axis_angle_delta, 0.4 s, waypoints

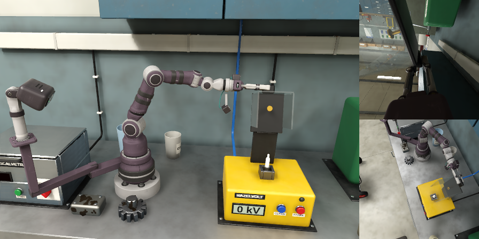R 263 352 1287, 72 70 -4, -66 67 -34, 14. Camera 804 -436 1534, -73 58 -37, 62 78 0

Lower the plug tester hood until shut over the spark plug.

position: 2.7 -2.6 0.7; rotation: 0.69 0.72 0.01 15.1; gripper: 0.0
